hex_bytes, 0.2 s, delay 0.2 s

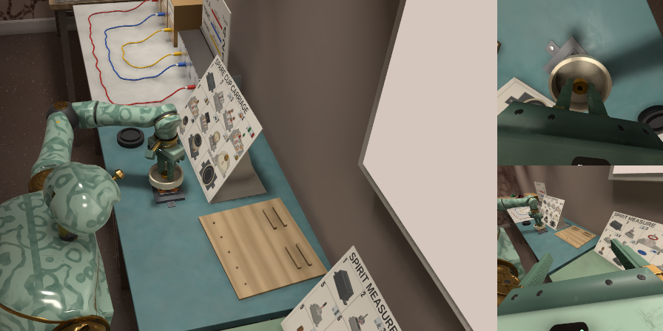R -54 1021 659, 40 22 89, 91 -24 -35, 110. L -148 1287 1445, 0 100 0, -77 0 64, 26. Base. Camera 1347, 5 65 76, 100 -8 0

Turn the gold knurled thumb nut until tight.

8008008008008008000007FA8018007FE7F980C9FB800800800
